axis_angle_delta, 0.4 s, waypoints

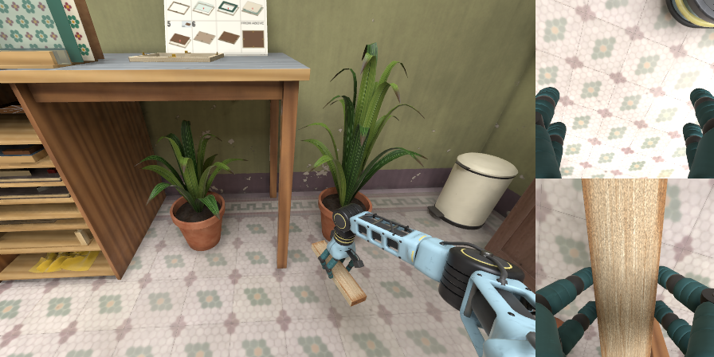R 505 -440 273, 0 0 -100, 5 100 0, 47, tips 18 -31 130, 19 32 131, -19 32 131, -19 -31 131. L 339 312 475, 0 0 -100, -100 0 0, 112, tips 19 66 131, 19 -66 131, -19 -66 131, -19 66 131. Base. Head -23 32. Camera 135 -35 931, 78 -33 -53, -39 -92 0

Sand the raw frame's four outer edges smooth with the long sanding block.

right position: 0.0 0.0 4.6; gripper: 3.3; thumb: 0.0 2.2 -0.6; index: 0.0 -3.5 -1.3; middle: 0.0 -3.5 -1.3; ring: 0.0 3.4 -1.3
left position: 0.0 0.0 4.5; rotation: 0.93 0.36 0.01 0.1
base: 0.0 0.0 0.0
head: 0.2 0.1
